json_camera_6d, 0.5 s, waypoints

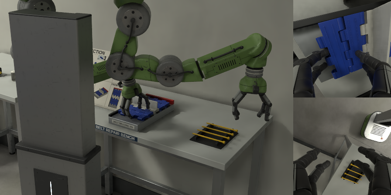R 371 63 1455, -2 94 35, -100 -5 9, 89, tips 18 -59 147, 18 46 147, -18 39 147, -18 -38 147. L -52 64 1913, 17 86 49, 75 -43 50, 60, tips 18 38 146, 18 -38 147, -18 -44 147, -18 60 147. Base. Camera 795, 1 -94 -35
{"right": {"position": [0.371, 0.063, 1.455], "rotation": [-0.098, 0.347, -0.933, -0.995, -0.050, 0.086], "gripper": 0.089, "thumb": [0.018, -0.059, 0.147], "index": [0.018, 0.046, 0.147], "middle": [-0.018, 0.039, 0.147], "ring": [-0.018, -0.038, 0.147]}, "left": {"position": [-0.052, 0.064, 1.913], "rotation": [-0.639, -0.282, 0.716, 0.751, -0.434, 0.499], "gripper": 0.060, "thumb": [0.018, 0.038, 0.146], "index": [0.018, -0.038, 0.147], "middle": [-0.018, -0.044, 0.147], "ring": [-0.018, 0.060, 0.147]}, "base": [0.000, 0.000, 0.000]}

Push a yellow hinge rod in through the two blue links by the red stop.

{"right": {"position": [0.372, 0.063, 1.455], "rotation": [-0.089, 0.348, -0.933, -0.996, -0.048, 0.077], "gripper": 0.126, "thumb": [0.018, -0.074, 0.147], "index": [0.018, 0.074, 0.147], "middle": [-0.018, 0.074, 0.146], "ring": [-0.018, -0.074, 0.146]}, "left": {"position": [-0.052, 0.064, 1.913], "rotation": [-0.639, -0.282, 0.716, 0.750, -0.434, 0.498], "gripper": 0.059, "thumb": [0.018, 0.038, 0.147], "index": [0.018, -0.039, 0.148], "middle": [-0.018, -0.044, 0.147], "ring": [-0.018, 0.061, 0.147]}, "base": [0.000, 0.000, 0.000]}
